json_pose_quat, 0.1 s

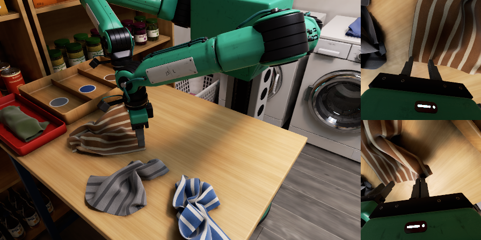R 519 -125 67, 5 14 -99, -64 -75 -14, 2. L 594 8 25, 0 0 -100, -55 -84 0, 40. Base. Camera 995 529 551, -61 -54 -58, -66 75 -1
{"right": {"position": [0.519, -0.125, 0.067], "rotation": [0.077, -0.936, 0.343, 0.000], "gripper": 0.002}, "left": {"position": [0.594, 0.008, 0.025], "rotation": [0.002, 0.958, -0.286, 0.001], "gripper": 0.040}, "base": [0.000, 0.000, 0.000]}

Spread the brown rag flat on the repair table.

{"right": {"rotation": [0.077, -0.936, 0.342, 0.000], "gripper": 0.000}, "left": {"position": [0.595, 0.007, 0.015], "rotation": [0.002, 0.958, -0.286, 0.000]}}
